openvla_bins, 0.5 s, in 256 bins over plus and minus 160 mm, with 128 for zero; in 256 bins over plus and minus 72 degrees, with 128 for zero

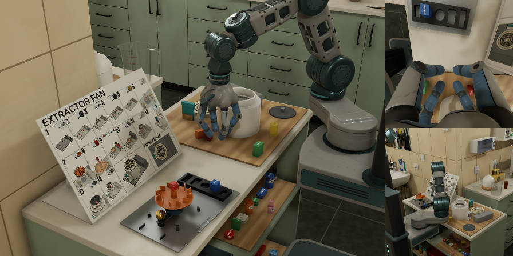R 78 8 1413, 1 88 47, -30 -45 84, 33, tips 0 -26 157, 26 0 157, 0 26 157, -26 0 157. Base. Camera 797, -1 -88 -47

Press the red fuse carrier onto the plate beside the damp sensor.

124 104 170 131 155 142 53 128 128 128 128 128 128 128 128 128 128 128 128 128 128 128
